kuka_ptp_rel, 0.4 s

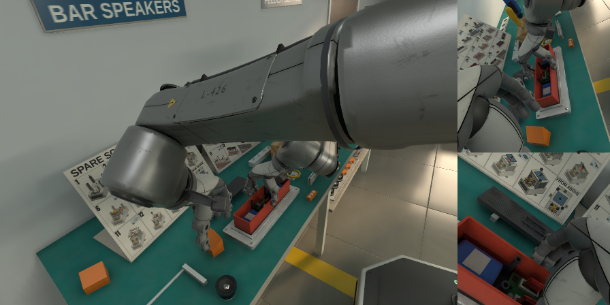R joints 70 0 -85 79 31 -89 108, 595 205 56, 1 0 -100, 99 -16 1, 54, tips 13 14 134, 25 84 135, 6 84 135, -11 85 131. L joints 84 89 -96 88 144 -63 -81, 567 486 218, 0 0 -100, -21 98 0, 66, tips 12 -10 134, 26 -92 135, 7 -92 135, -11 -44 71. Torso joints 705. Base. Camera 347 744 565, 48 -73 -49, -86 -49 -11

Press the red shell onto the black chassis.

R: PTP_REL {A1 0.29, A2 0.11, A3 0.05, A4 0.41, A5 -0.10, A6 -0.24, A7 -0.33}
R: GRIP(39.2)
L: PTP_REL {A1 0.02, A2 0.05, A3 -0.01, A4 0.10, A5 -0.02, A6 0.05, A7 0.03}
L: GRIP(66.4)
